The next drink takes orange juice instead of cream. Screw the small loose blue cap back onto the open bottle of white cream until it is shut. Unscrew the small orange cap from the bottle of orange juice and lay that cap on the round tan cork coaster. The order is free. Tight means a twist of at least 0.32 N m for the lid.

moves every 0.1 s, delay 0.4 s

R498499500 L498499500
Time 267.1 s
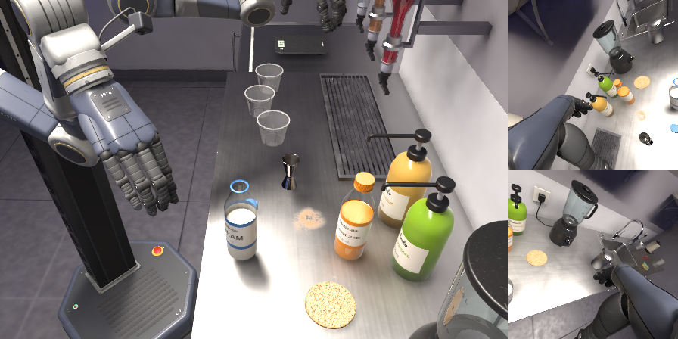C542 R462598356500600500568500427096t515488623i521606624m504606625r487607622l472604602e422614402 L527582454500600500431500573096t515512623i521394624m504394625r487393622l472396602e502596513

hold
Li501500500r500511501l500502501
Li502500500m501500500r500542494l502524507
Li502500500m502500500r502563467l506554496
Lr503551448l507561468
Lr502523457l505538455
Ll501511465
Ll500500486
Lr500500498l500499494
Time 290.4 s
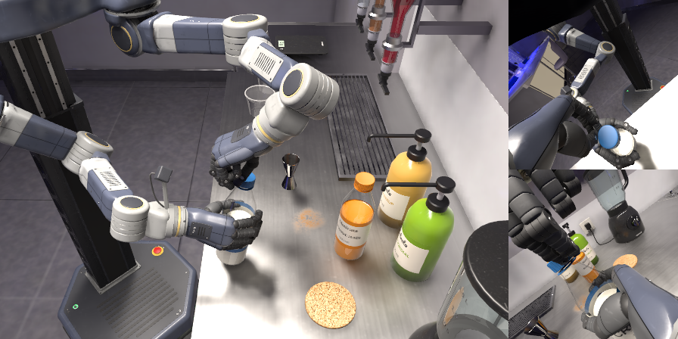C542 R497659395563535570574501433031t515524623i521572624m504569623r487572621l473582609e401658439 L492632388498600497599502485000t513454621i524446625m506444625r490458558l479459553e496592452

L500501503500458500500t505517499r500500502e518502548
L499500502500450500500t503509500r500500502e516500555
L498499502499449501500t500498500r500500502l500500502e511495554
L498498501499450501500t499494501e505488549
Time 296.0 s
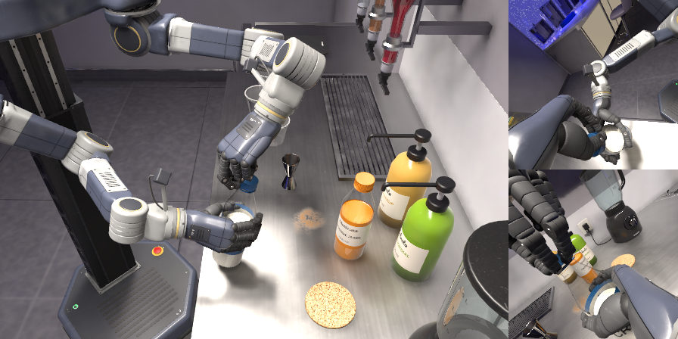C542 R497659394563534569573502432031t517525623i521574624m504568623r487570620l473582609e401657439 L494633392499600498582502557004t525463623i523447625m507442625r490458558l479459553e505609475

Rt496518496l501498500 L500499498500461499500t488516499e503498528
Ri500486498l501498500 L498499498500453500500t492509499r500500502e503490530
L498498498499452500500t497502500r500501501
L498499498499453500500t502496500
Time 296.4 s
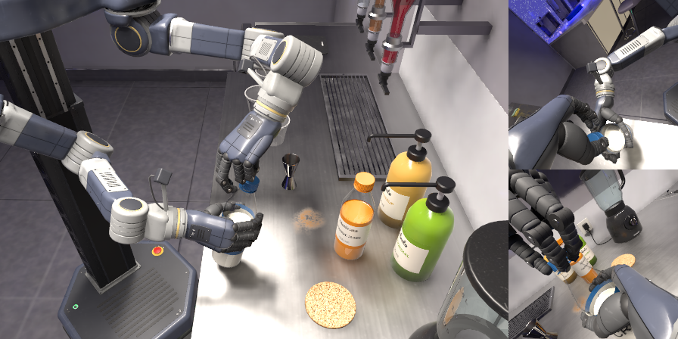C542 R497660394563534569573503432031t517525623i521574624m504568623r487570620l473582609e401657439 L494633391500600498575501566033t524476624i523430626m507427626r490459563l479461558e505609477

Rt500520496i499489499l500497500e501498499 L498500498500453500500r500501501e500488499
Re501497499 L498500497500455500500t503496500e500503483
L498498497499460500500e499503477
L498499498500469500500e499494479
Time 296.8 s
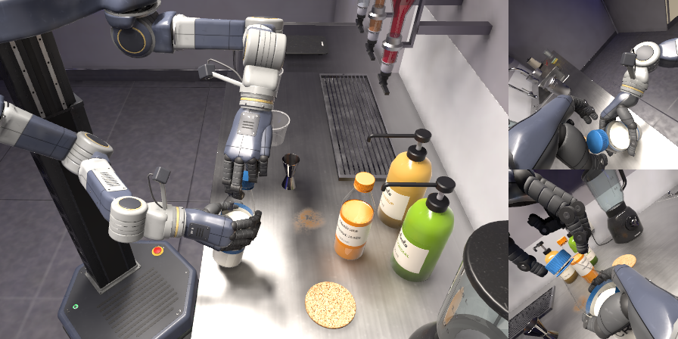C542 R496659395563535569574501432031t514524623i522572624m504568623r487570620l474583609e401658439 L495633391502600499520501598057t511492624i524420625m507420625r490459565l479461559e507606489

Rt501520495i500487498l500496500 L498499499500483500500
L498499500500494500500
hold
Rt502520496i499488498l500496501
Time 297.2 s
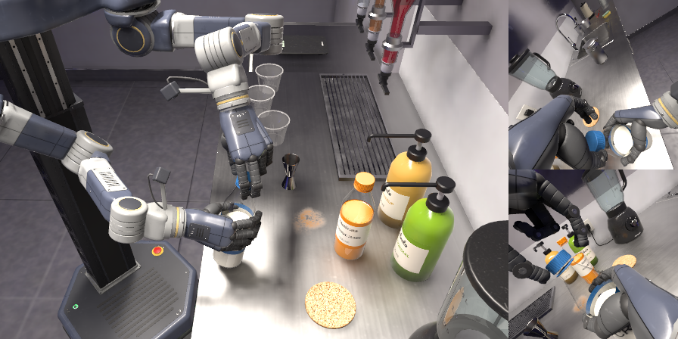C542 R497659394563534569574501432032t514524623i521573625m504568623r487570620l473582609e401657439 L495633390503600499456502590052t514487624i524420625m507420625r490460566l479461559e506604485

L499500501t500495500i500505500m500505500
L502500503t500488500i500512500m500512500
L503500505i500512500
L501499504t500490500i500512500m500511500
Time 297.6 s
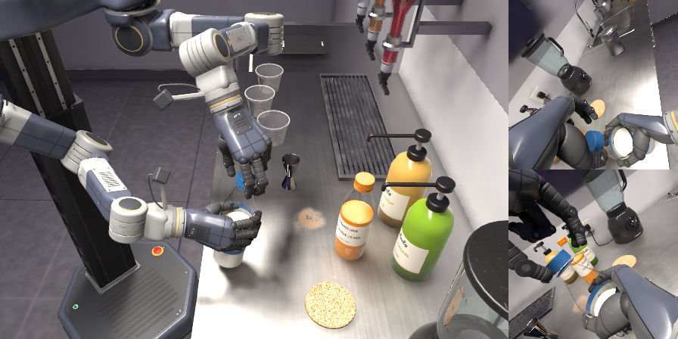C542 R497659394563534569574500432031t514524623i522572624m504568623r487570620l473581608e401657439 L495633390503600500442502581052t515487624i524420625m507420625r490460566l479461559e506602482

Ri500490499l500497500 L500499502500502500500t500501500i500502500m500502500
L499499501501511500500t500493499i499502499m499502499r500500499l500500499
L499500500501521500500t501480494i499506497m499507496r500500497l500500497
L499500500500533500500t502470490i498512496m499512495l501500497
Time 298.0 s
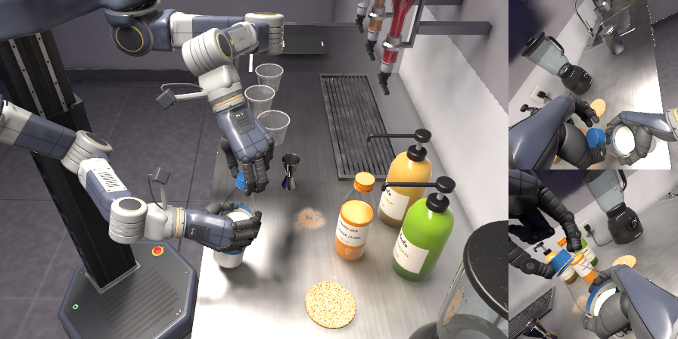C542 R497659394564534569574500432031t515524623i521572624m504568623r487569620l473581609e401657439 L496633391502600500442501582034t515479624i524430625m507430625r490460566l479461559e506603483

L499499501499543500500m500512495r500500497
L499499500499546500500t498472491i499511497m500516494r500500497l501499498
Rl500496500 L499499500499547499500t495477492i499512497m500516494l500500498
L500499499499547499500t497475490m500513495r500500497l500500498
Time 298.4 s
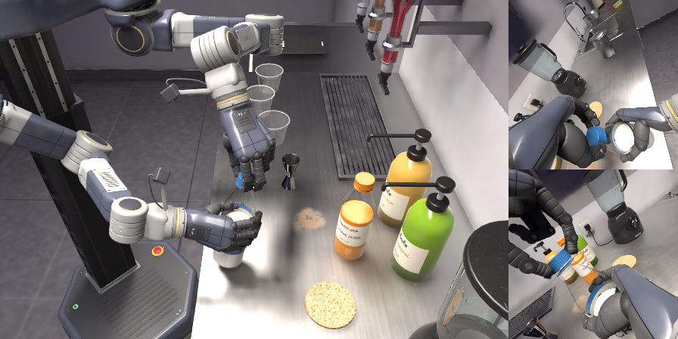C542 R497659394563535569574500432031t515524623i521573625m504568623r487569620l473580609e401657439 L496633391502600501456500590026t517476624i523436624m506433624r490460565l478461558e507605486

L499500499500547500500t495474489i499508497m500514495r500499497l500500498
Rl500496500 L499499500500544500500t495476490l500499498
L499499500499538500500i499505498m499512496r500499498l500499498
L499499500499526500500t493484493i499507498m499512496r500499498
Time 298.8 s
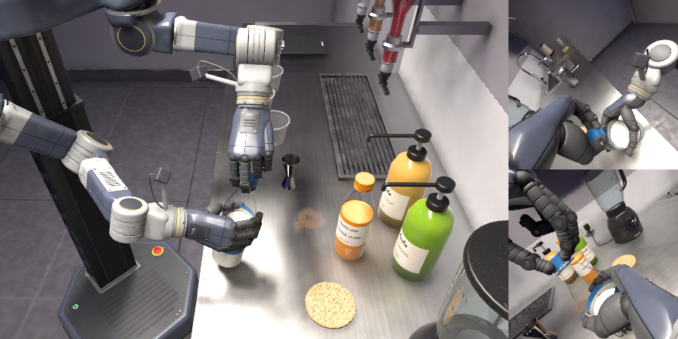C542 R497660394563535569573501432031t516524623i521574625m504568623r487569620l473580608e401657439 L496633391502600499521501598013t524468623i523443623m506437623r490460561l479460555e506613487

Rt497519495r500500501 L499499499500512500500t492489496i499507499m499509498l500499499
L500499500500503499500t492492497m500506498r500499499l500499499
Lt491497499i500504499m500503499r500499499
Rt496518495r500502500l501497500 Lt490501501i500501499m501500500
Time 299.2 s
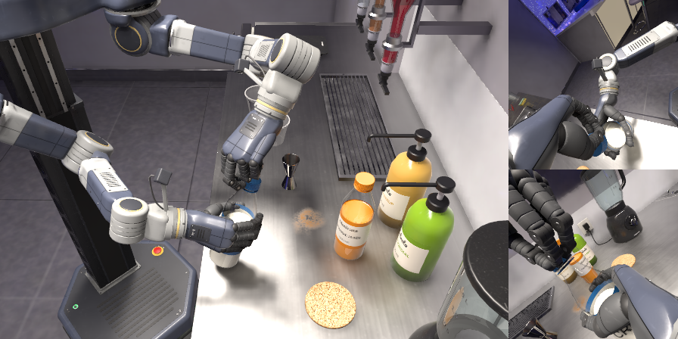C542 R497660394563535569573502432031t518525623i521574625m504568623r487569620l472577608e401657439 L495633391500600498575501566000t526455619i522446622m506443622r490459558l479460552e504614475

L498499500500500500500i500503499m501502500r499499499
hold
Rt496518496r500498500l502497500 Li500504500m500502500
Lt491499500
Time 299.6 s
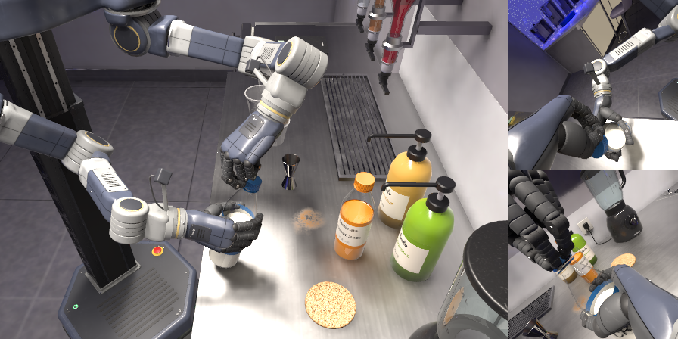C542 R497660394563535570574503432031t518525623i520575625m504568623r487569621l472577608e401657439 L495633391500600497582502557000t526455619i522446624m505446622r490458557l478458551e504613473

Lt494499500i499504499
Rr500502500 L501500499500499499500t493503502i500500499m500497501r500500501l500500501
L501500498500497499500t491515503i501488501m500486502r501503503l501502503
L501500498500491499500t490527503i502480501m500480502r500502506l501503505
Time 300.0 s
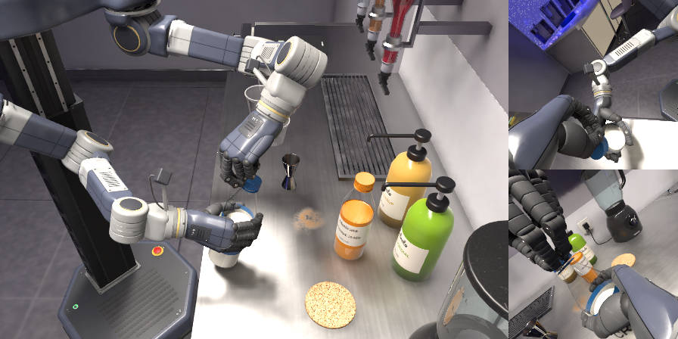C542 R497660394563535570573503432031t517525623i520575625m504568623r487570621l473577608e401657439 L495633392500600497582502557000t525456620i523446624m506447623r490457556l478458551e504613473

Rt495518495r500498500 L500500498500484499500t489530503i500478501m500478501r500501505l500501504
L500500498500471499500t488528502i500485500r500500503l500501503
L500499499500458499500t487523500r500500502e503503527
Rt497517496i501485498r500502500l500499501 L500499500500451500500t487520499r500500502l501500502e503497528
